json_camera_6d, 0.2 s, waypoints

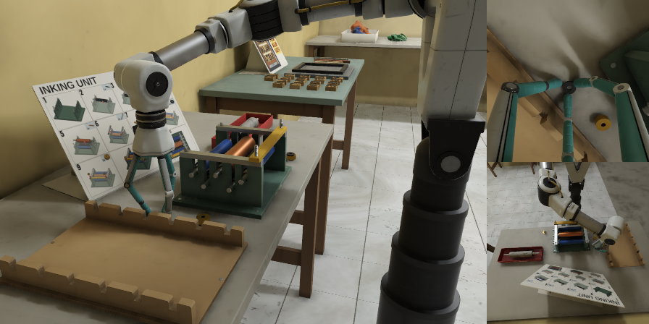R -185 113 922, 0 93 37, 100 -4 8, 23, tips 0 -18 200, 15 9 199, -16 9 199. Camera 457, 0 -93 -37
{"arm": {"position": [-0.185, 0.113, 0.922], "rotation": [-0.090, -0.365, 0.927, 0.996, -0.036, 0.082], "gripper": 0.023, "thumb": [0.000, -0.018, 0.200], "index": [0.015, 0.009, 0.199], "middle": [-0.016, 0.009, 0.199]}}

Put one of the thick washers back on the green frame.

{"arm": {"position": [-0.197, 0.110, 0.931], "rotation": [-0.125, -0.362, 0.924, 0.992, -0.050, 0.114], "gripper": 0.023, "thumb": [0.000, -0.018, 0.200], "index": [0.015, 0.009, 0.199], "middle": [-0.016, 0.009, 0.199]}}
